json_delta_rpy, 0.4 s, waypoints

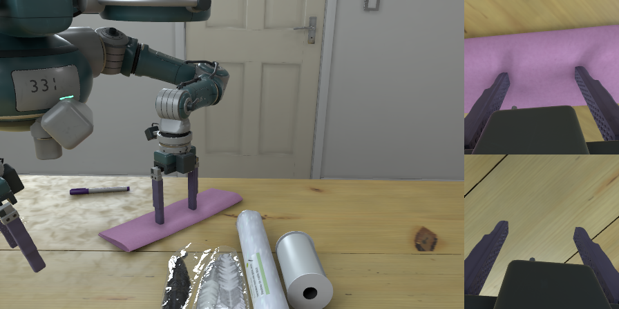R 314 -149 72, 1 31 -95, 100 -4 0, 80. L 280 177 16, 0 1 -100, 3 -100 -1, 80. Camera 960 -378 452, -65 69 -33, 72 69 2

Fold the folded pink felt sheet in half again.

{"right": {"position": {"x": -0.5, "y": -0.5, "z": 0.0}}, "left": {"position": {"x": -5.3, "y": -8.6, "z": -2.0}, "rotation": {"roll": 0.0, "pitch": 0.0, "yaw": 3.0}}}
